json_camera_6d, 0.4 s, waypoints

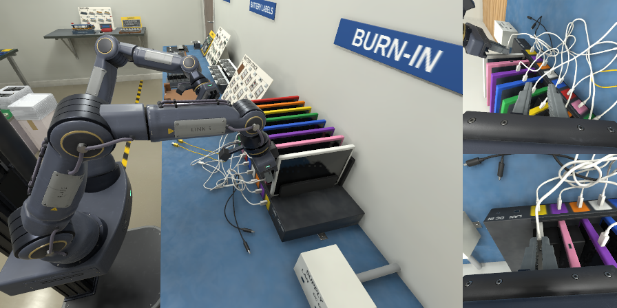R 110 67 630, 33 67 67, -24 -62 74, 6. L -46 -128 777, 47 88 -8, -38 28 88, 24. Base. Camera 607, 1 -77 -64
{"right": {"position": [0.110, 0.067, 0.630], "rotation": [-0.912, 0.407, 0.045, -0.241, -0.623, 0.744], "gripper": 0.006}, "left": {"position": [-0.046, -0.128, 0.777], "rotation": [-0.797, 0.380, -0.470, -0.383, 0.284, 0.879], "gripper": 0.024}, "base": [0.000, 0.000, 0.000]}

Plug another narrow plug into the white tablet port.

{"right": {"position": [0.118, 0.065, 0.630], "rotation": [-0.909, 0.413, 0.051, -0.241, -0.624, 0.744], "gripper": 0.004}, "left": {"position": [-0.045, -0.128, 0.777], "rotation": [-0.797, 0.380, -0.470, -0.383, 0.284, 0.879], "gripper": 0.024}, "base": [0.000, 0.000, 0.000]}
